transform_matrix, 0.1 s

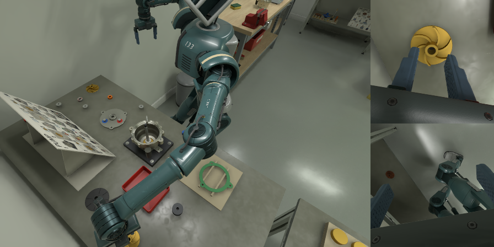R 267 -375 180, 0 0 -100, -91 -42 0, 110. L 458 639 68, 0 -2 -100, -96 -29 1, 35. Base. Camera 337 782 777, -19 -60 -77, -97 23 6
right matrix: 0.419 -0.908 0.002 0.267 -0.908 -0.419 0.001 -0.375 0.000 -0.002 -1.000 0.180; gripper: 0.110
left matrix: 0.286 -0.958 0.000 0.458 -0.958 -0.286 -0.020 0.639 0.019 0.006 -1.000 0.068; gripper: 0.035
base: 0.000 0.000 0.000

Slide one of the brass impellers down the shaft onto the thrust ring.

right matrix: 0.419 -0.908 0.001 0.267 -0.908 -0.419 0.001 -0.375 0.000 -0.001 -1.000 0.181
left matrix: 0.312 -0.950 0.004 0.458 -0.950 -0.312 -0.014 0.643 0.014 0.000 -1.000 0.047
